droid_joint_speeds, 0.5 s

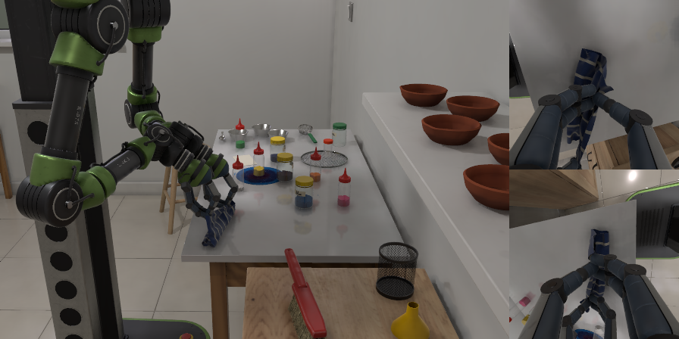R joints -65 -33 132 -50 -76 -110, 282 -63 87, 26 2 -96, -96 4 -26, 0, tips 0 -2 143, 12 3 145, -12 4 145. L joints -58 -28 125 -48 -69 -118, 313 50 61, 26 2 -96, 96 -4 26, 0, tips 0 6 142, 12 -6 144, -12 -6 144. Torso joints 618. Base. Camera 507 -1347 728, -7 93 -37, 100 7 -1

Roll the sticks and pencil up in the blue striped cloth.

[-0.17, -0.03, -0.02, -0.10, -0.09, 0.15, 1.00, 0.000, 0.000, 0.000, 0.000, 0.000, 0.000, 0.000, 0.000, 0.000, -0.09, -0.03, -0.01, -0.08, -0.03, 0.10, 1.00, 0.000, 0.000, 0.000, 0.000, 0.000, 0.000, 0.000, 0.000, 0.000, 0.000, 0.000, 0.000, 0.000]
